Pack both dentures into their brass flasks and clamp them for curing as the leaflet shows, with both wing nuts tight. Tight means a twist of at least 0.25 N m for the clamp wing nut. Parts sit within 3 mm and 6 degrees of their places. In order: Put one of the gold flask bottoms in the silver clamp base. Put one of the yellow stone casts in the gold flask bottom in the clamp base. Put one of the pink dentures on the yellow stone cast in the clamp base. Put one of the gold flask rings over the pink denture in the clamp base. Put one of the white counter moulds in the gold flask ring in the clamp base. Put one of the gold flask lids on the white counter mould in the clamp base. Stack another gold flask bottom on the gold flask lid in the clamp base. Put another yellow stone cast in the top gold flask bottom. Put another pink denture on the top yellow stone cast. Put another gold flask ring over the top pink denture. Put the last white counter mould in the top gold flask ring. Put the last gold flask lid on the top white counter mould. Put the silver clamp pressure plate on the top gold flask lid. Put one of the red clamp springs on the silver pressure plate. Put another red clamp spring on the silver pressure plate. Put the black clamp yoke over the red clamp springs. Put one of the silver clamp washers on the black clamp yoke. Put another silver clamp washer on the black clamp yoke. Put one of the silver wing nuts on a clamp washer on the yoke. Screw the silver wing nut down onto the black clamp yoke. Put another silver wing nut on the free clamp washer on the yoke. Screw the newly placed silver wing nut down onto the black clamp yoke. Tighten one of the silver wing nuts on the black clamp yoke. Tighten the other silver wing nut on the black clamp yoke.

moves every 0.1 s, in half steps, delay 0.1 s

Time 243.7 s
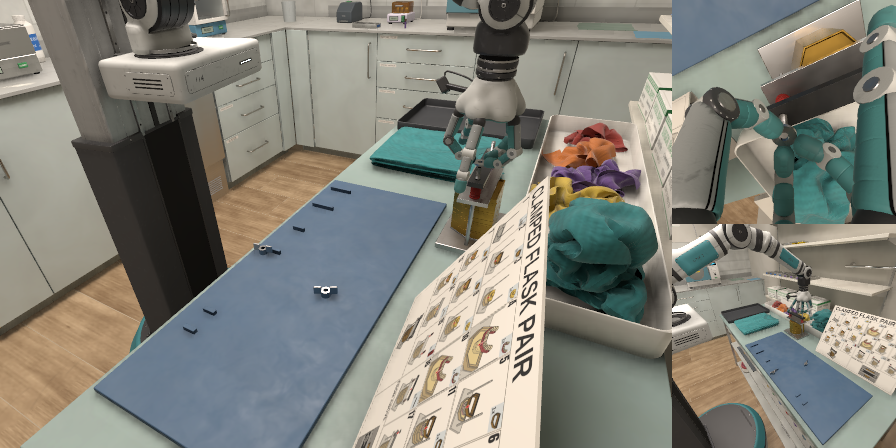C533 R562573412501600503596500472016t500485633i597469642m510513633r490513633l408470644e478467450

R498506500
R498506500
R498508500
R498506500
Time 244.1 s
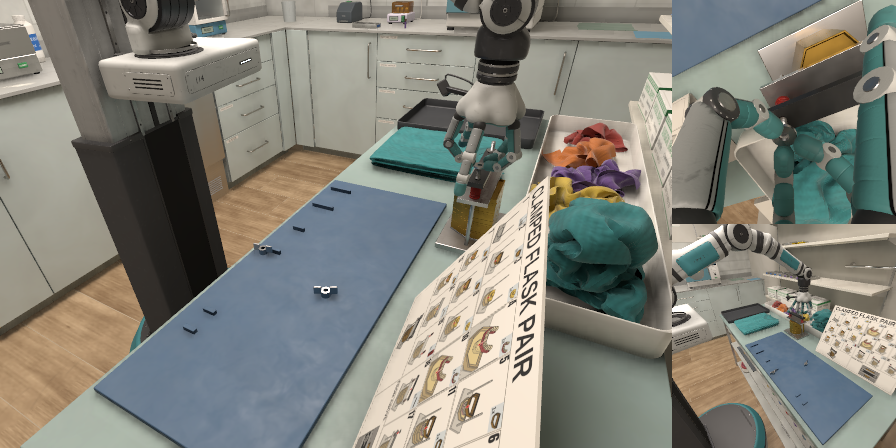C533 R562575412500600503596501472016t500485633i597469642m510513633r490513633l408470644e478468450

R498506498
R498506498
hold
hold
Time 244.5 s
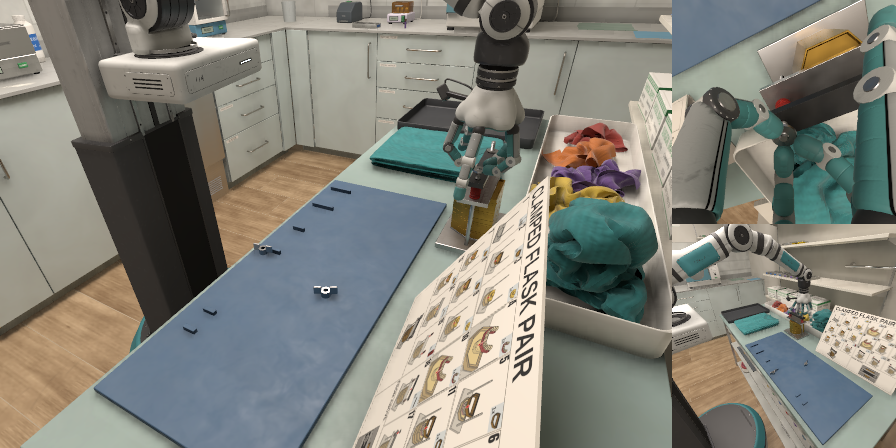C533 R562577412500600503596501472016t500485633i597469642m510513633r490513633l408470644e479469449

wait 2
R498508500
R498516500
R496518501
R498512500t500506496i502499499m496496496r504496497
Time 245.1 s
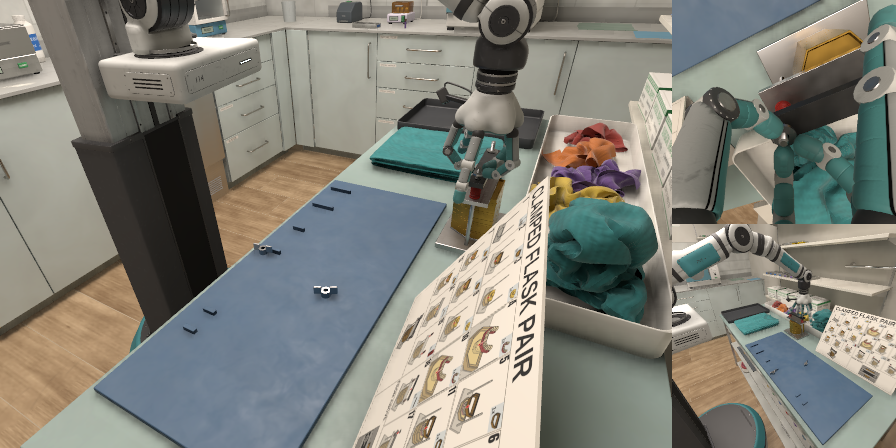C533 R562579412500600503596501472016t500485633i597468642m510513633r490513633l408470644e479471449

R498506500t500502499i501500500m499499499r502499499
R498502500t500499500m500501500r500501500
Ri499500501
Rt500498500m501501500r499501500
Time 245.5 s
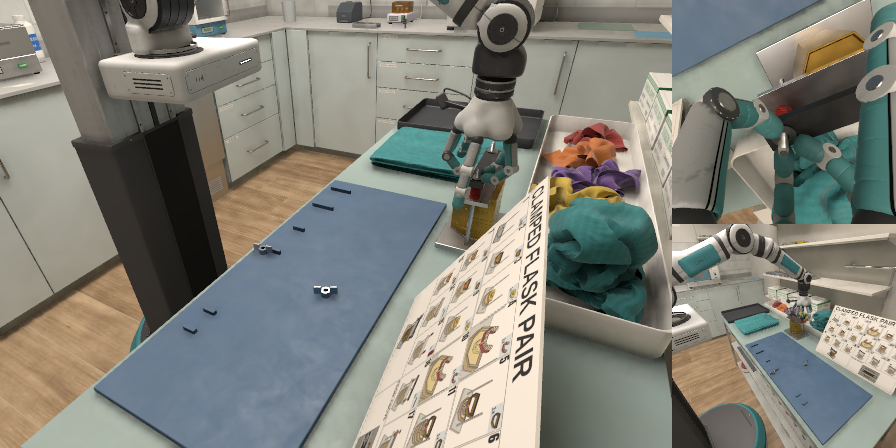C533 R562581412500600503596501472016t500485633i598468642m510514633r490514633l408470644e480472449

Rt500498500m501501500r499501500
R498494498t500496500i502500499m503503500r497503500l499500499
R498480498498500500500t500494500i506498496m504505500r496505500l492498495
R498466500496500499500i511497492m503504500r497504500l487496492
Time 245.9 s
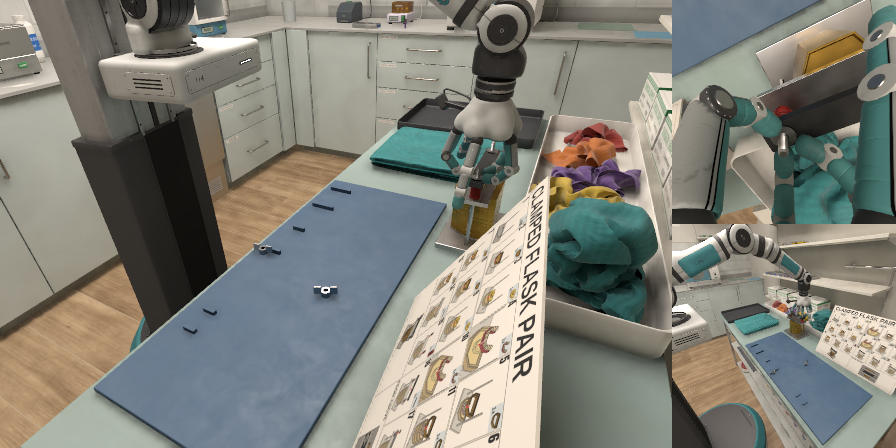C533 R562581412500600503596501472020t500482633i597468642m511515633r489515633l408470644e480471449

R496462503496500499500l485495490
R496468501i505498496l488496491
R498480498498500500500i504498496l491497492
Ri504498496l494498495
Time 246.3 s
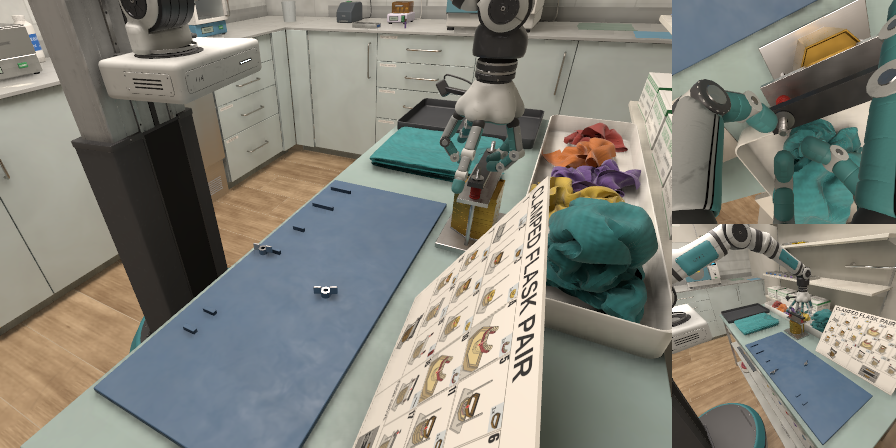C533 R562574412500600501596500472030t500477633i606466635m514519633r486519633l394466635e478467451

Ri505498495l496499496
Ri505499495
hold
Rt500492506m505506506r496506506
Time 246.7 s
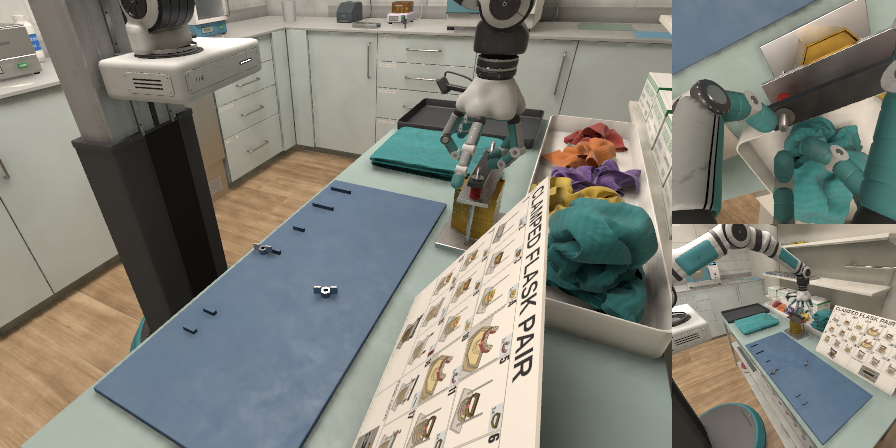C533 R562573412500600500596500472030t500477633i611464631m514519633r486519633l388464630e478467451

Rt500476513m517523515r483523515
Rt500450516m530541516r470541516
Rt500445509m531543509r469543509
Rt500460501m525535499r475535499
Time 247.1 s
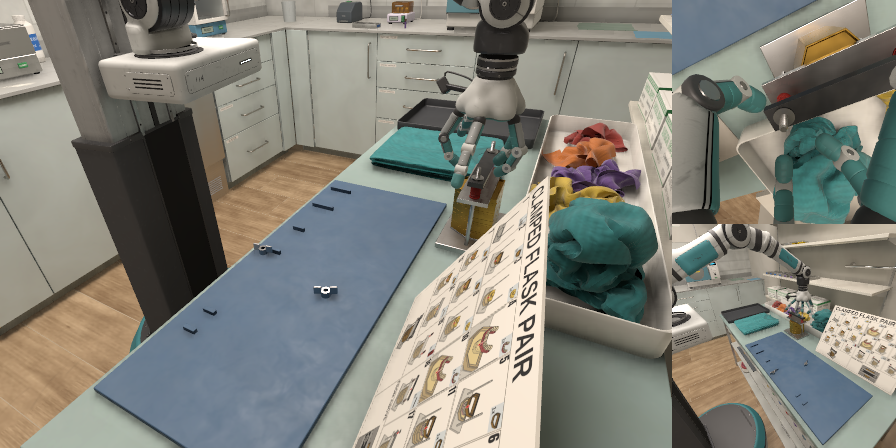C533 R562573412500600500596500472077t500454646i612464629m528538647r472538647l388464629e478467451

Rt500477496m514519496r486519496
hold
hold
hold
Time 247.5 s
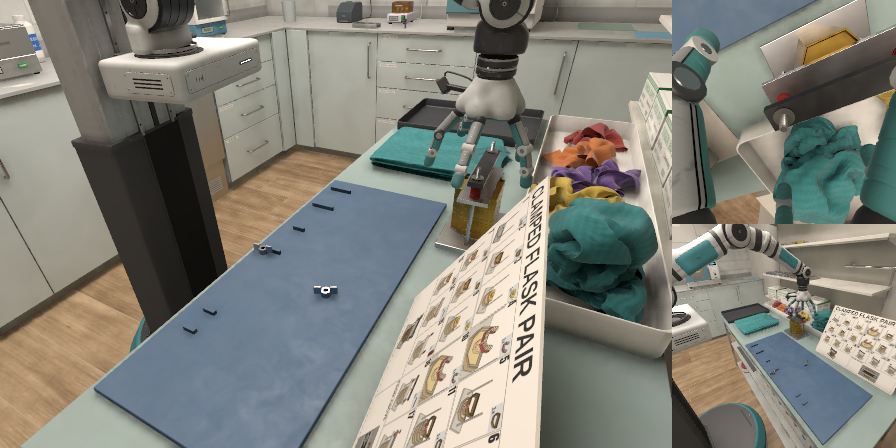C533 R562573412500600500596500472158t500411647i613464629m552572647r448572647l388464629e478467451

hold
R489502496500504500500t500505500m499498500r501499500
R478506490500510500500t500509500m496496500r503496500
R466510484500516500500t500512500m495493500r505493500
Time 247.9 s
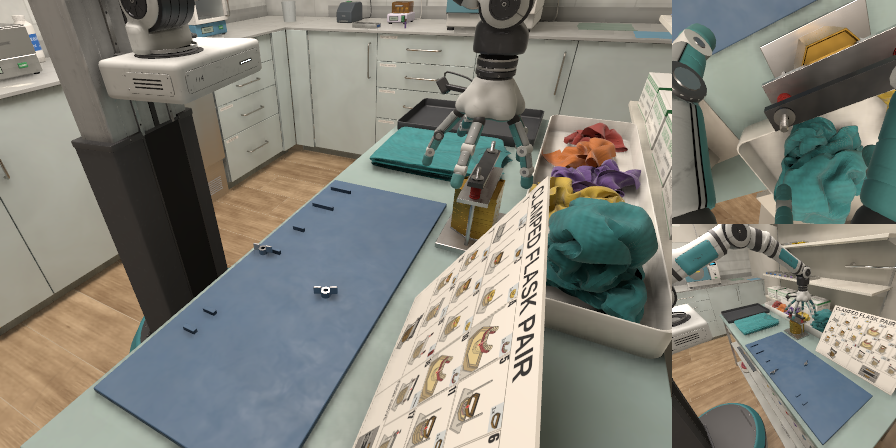C533 R561574412500600500596500471158t500411646i613464629m553572646r447572647l388464629e478466451

R460514481500522500500t500511500m494492500r506492500
R449520477500528500500t500508500m494491500r506491500
R441524470500532498500t500506500m494491500r507491500
R433526468500534500500t500504500m493491500r507491500
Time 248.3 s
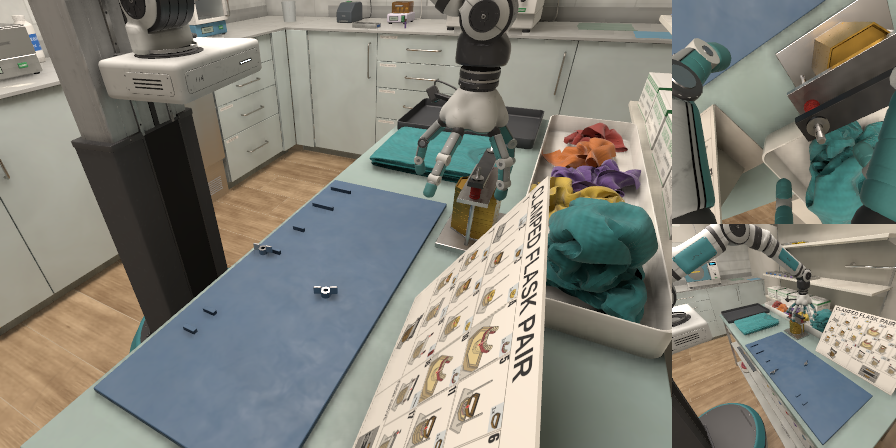C533 R553577408500600500590500456138t500425647i613464629m546563647r454563647l388464629e475463448

R429528467500538500500t500504500m493491500r507491500
R429528467500538500500t500506500m500501500r507491500
R429530467500538500500t500507500m502503500r507491500
R428528465500538500500t500508500r507491500
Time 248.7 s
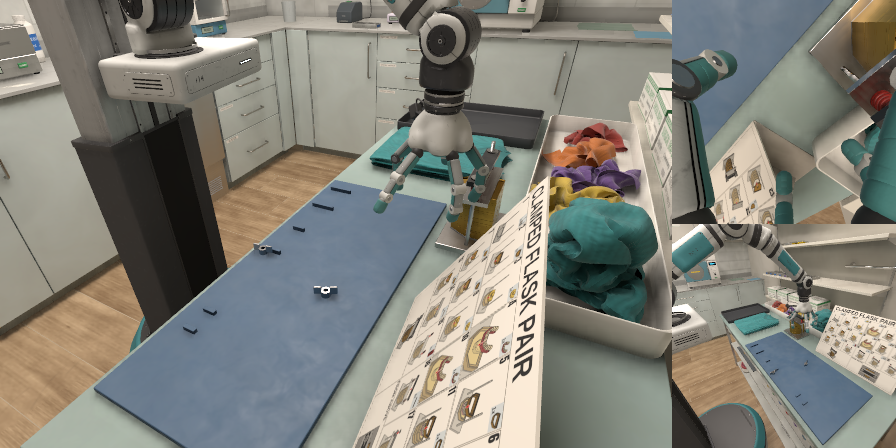C533 R539583401500600500575500434118t500430647i613464629m539554647r462552647l388464629e469459444

R427528467500538500500t500508500r507490500
R427530467500538500500t500508500m501501500r507490500
R429530467500538500500t500508500r507490500
R429528467500538500500t500506500r507490500
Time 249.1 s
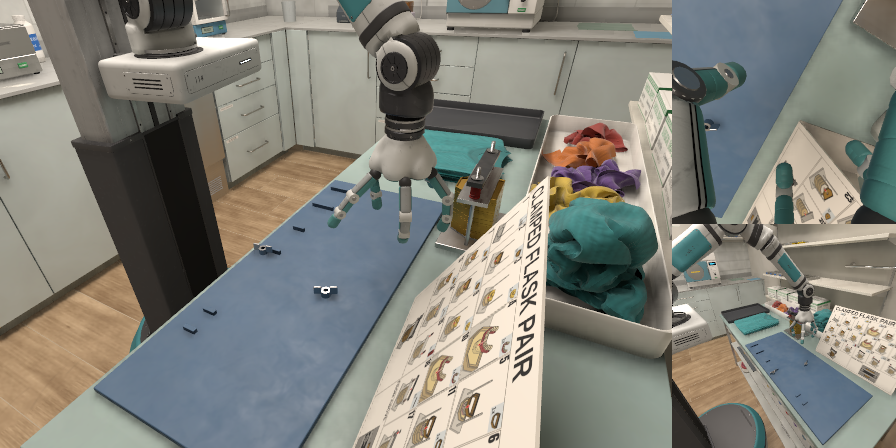C533 R523590393501600500553500415105t500440647i613464629m542558647r470541647l388464629e464457439

R429528467500538502500t500506500r507490500
R429528467500538502500t500508500r507490500
R431528468498538500500t500510500r507490500
R438526471498534500500t500511500r507490500
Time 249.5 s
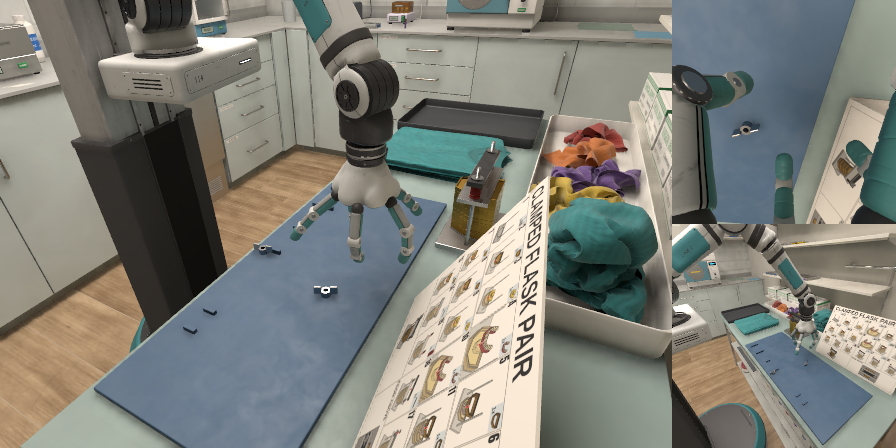C533 R508597386500600501526501404091t500448647i613464629m542558647r478530647l388464629e459458433

R447522476500528500500t500511500r504495500
R456516482500522500500t500511500r504495500
R464512484500518500500t500512500
R473510489498514500500t500512500
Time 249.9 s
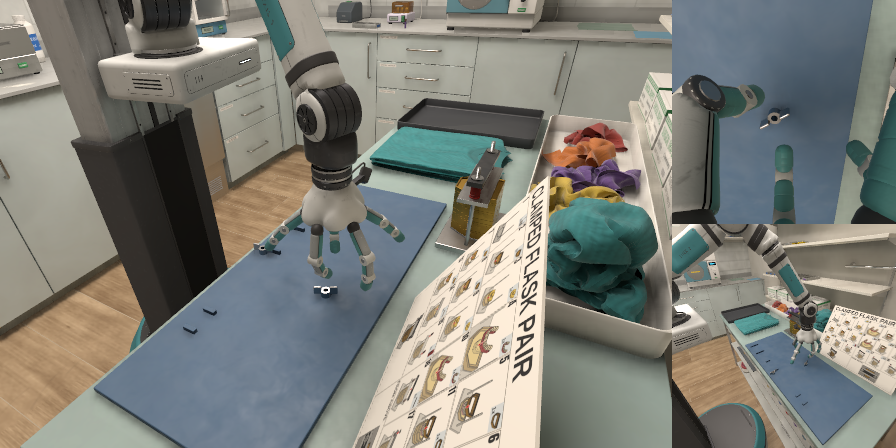C533 R497602380500600500505500400075t500462647i613464629m542558647r484522647l388464629e455459428

R480506492498510500500t500507500r501498499
R489502498500506500500t500503498i500500501m496495500r503496498l500500501
Rt500501500m500499500r500500499l499500500
Rt500504500m498497500
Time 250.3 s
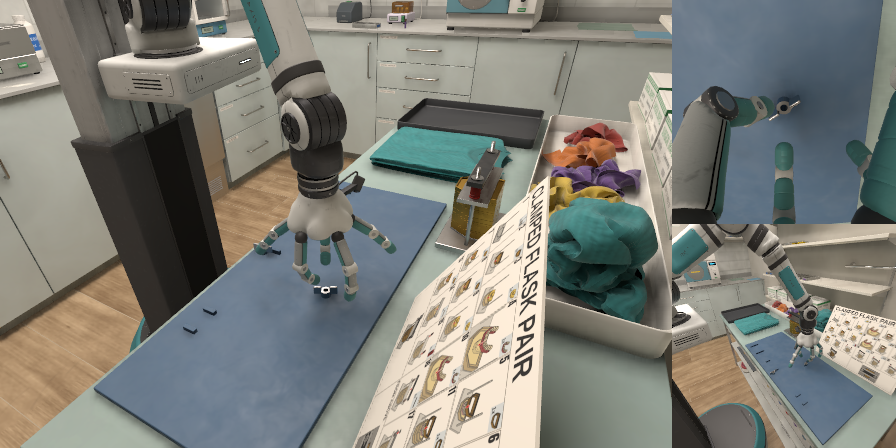C533 R492604378500600500496500400065t500472646i613464629m542558647r486519647l387464629e454460426

Rt500503501i499500500m497496500
Rt500503500m495493500
Rm494491500
Rm493491500
